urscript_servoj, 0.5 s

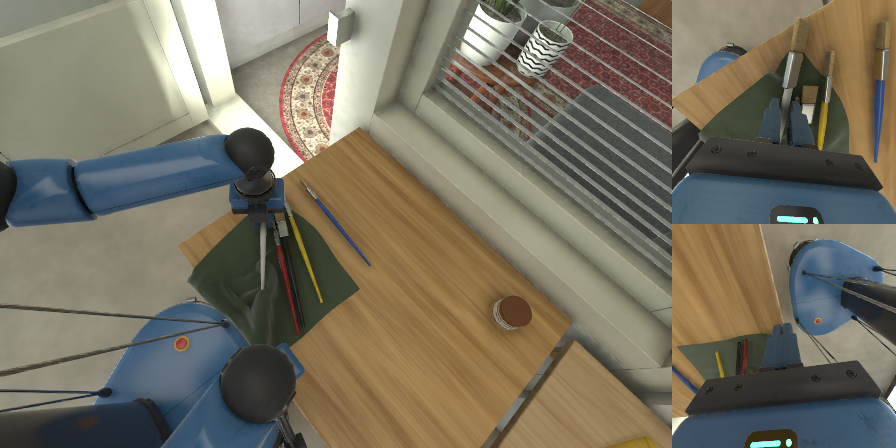R joints -14 -26 116 2 -89 -75, 265 -160 66, 0 4 -100, -100 0 0, 2. L joints -19 2 85 0 -88 -107, 428 99 34, 0 0 -100, 81 -58 0, 15. Torso joints 785. Base. Camera 293 -200 679, 35 27 -90, 76 -65 9
servoj([-0.2498, -0.4602, 2.0255, 0.0383, -1.5519, -1.3175]) # right
rq_move(250) # right
servoj([-0.3254, 0.0417, 1.4866, -0.0028, -1.5310, -1.8654]) # left
rq_move(214) # left
set_torso([0.785])
set_base([0.000, 0.000, 0.0000])

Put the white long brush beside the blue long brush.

rq_move(255) # right
servoj([-0.2522, 0.0677, 1.4727, -0.0044, -1.5420, -1.9381]) # left
rq_move(254) # left
